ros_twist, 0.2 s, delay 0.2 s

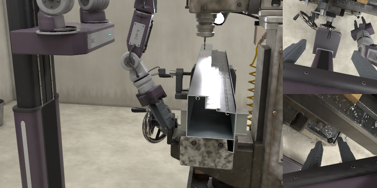R 435 -153 889, 49 0 -87, 64 -68 36, 36. L 344 23 1278, 0 0 -100, 0 -100 0, 110. Camera 581 -1287 1326, -20 94 -27, 98 20 -1

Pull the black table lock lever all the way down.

right_twist: {linear: {x: 0.029, y: -0.012, z: -0.080}, angular: {x: -0.26, y: -0.09, z: 0.37}}
right_gripper: {position: 0.036}
left_twist: {linear: {x: 0.000, y: -0.002, z: 0.000}, angular: {x: 0.00, y: 0.00, z: 0.00}}
left_gripper: {position: 0.110}
